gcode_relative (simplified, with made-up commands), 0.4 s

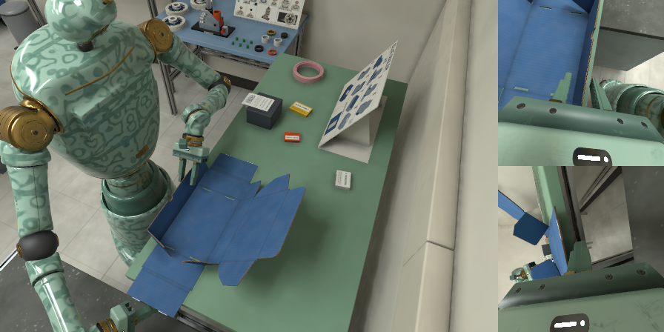R 492 -367 752, 33 84 -42, 5 -47 -88, 0. L 352 -9 846, 16 -63 -76, -99 -10 -12, 36. Base. Camera 859 -461 1726, -32 54 -78, 87 50 -1

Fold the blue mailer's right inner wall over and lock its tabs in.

T2 G91 G1 X4.7 Y31.4 Z26.4 A-0.7 B2.7 C0.1 S35.7
